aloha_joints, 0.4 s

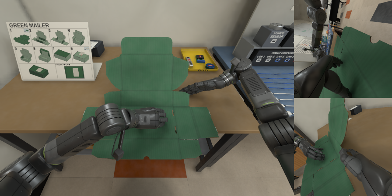R joints 73 29 -37 40 100 -106 -16, 550 -232 824, -71 43 -56, 63 74 -23, 42, tips 55 91 68, 27 143 97, 5 153 101, -18 144 98, -36 125 83. L joints 51 27 -53 121 42 -66 -33, 466 -13 794, 58 -6 -81, 4 100 -5, 92, tips 10 6 124, 19 -102 125, 4 -100 125, -13 -102 122, -28 -100 104. Torso joints 180. Base. Head 0 37. Camera 162 -1 1261, 69 0 -73, 0 -100 0
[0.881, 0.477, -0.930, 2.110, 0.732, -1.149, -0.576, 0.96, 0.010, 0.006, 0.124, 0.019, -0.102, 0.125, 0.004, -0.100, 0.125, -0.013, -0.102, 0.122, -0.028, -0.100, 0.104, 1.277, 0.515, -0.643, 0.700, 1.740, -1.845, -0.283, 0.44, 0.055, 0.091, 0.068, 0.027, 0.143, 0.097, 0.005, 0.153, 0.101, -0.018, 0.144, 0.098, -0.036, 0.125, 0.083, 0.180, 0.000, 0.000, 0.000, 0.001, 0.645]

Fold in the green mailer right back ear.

[0.874, 0.476, -0.936, 2.099, 0.728, -1.148, -0.576, 0.92, 0.015, 0.004, 0.125, 0.021, -0.099, 0.126, 0.004, -0.100, 0.125, -0.013, -0.102, 0.122, -0.028, -0.101, 0.105, 1.270, 0.535, -0.673, 0.732, 1.763, -1.830, -0.280, 0.44, 0.054, 0.091, 0.068, 0.027, 0.142, 0.097, 0.005, 0.153, 0.101, -0.018, 0.145, 0.097, -0.047, 0.126, 0.079, 0.180, 0.000, 0.000, 0.000, 0.002, 0.645]
